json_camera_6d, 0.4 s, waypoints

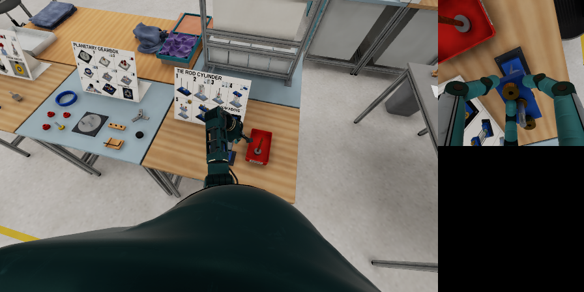R 55 -13 884, 1 49 87, -93 32 -17, 42, tips 0 -29 153, 25 15 152, -26 15 152. Base. Camera 1720, 0 -50 -87
{"arm": {"position": [0.055, -0.013, 0.884], "rotation": [0.360, 0.811, -0.461, -0.933, 0.317, -0.171], "gripper": 0.042, "thumb": [0.000, -0.029, 0.153], "index": [0.025, 0.015, 0.152], "middle": [-0.026, 0.015, 0.152]}, "base": [0.000, 0.000, 0.000]}

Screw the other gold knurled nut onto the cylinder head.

{"arm": {"position": [0.055, -0.013, 0.884], "rotation": [0.360, 0.811, -0.462, -0.933, 0.317, -0.171], "gripper": 0.008, "thumb": [0.000, -0.016, 0.152], "index": [0.013, 0.007, 0.152], "middle": [-0.015, 0.009, 0.152]}, "base": [0.000, 0.000, 0.000]}
